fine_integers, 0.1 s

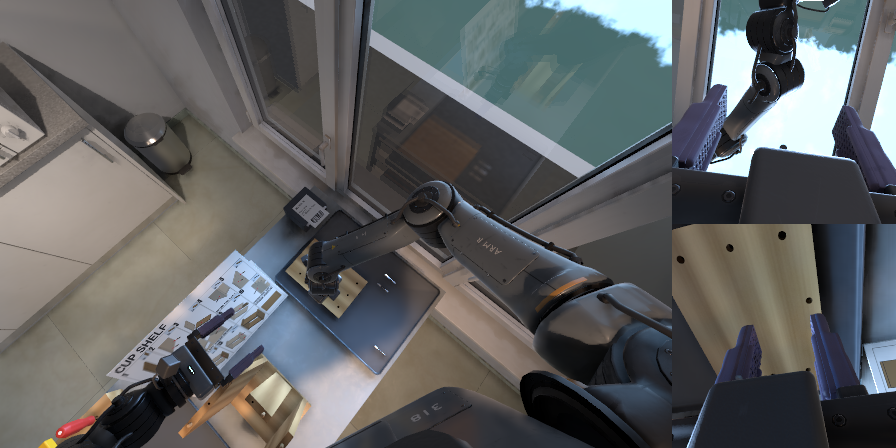R 317 -35 107, 0 0 -100, -42 91 0, 43. L 270 161 418, 31 -86 -41, 94 34 -1, 88. Base. Camera 209 -21 1051, 30 -13 -94, -40 -92 0
31698,-3459,10660,-6737,30639,16,4270,27042,16067,41756,11980,17100,-7775,8824,0,0,0

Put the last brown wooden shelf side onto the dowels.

32018,-3502,9960,-6741,30657,207,4270,27232,15297,41275,11534,17629,-7719,8824,0,2,0
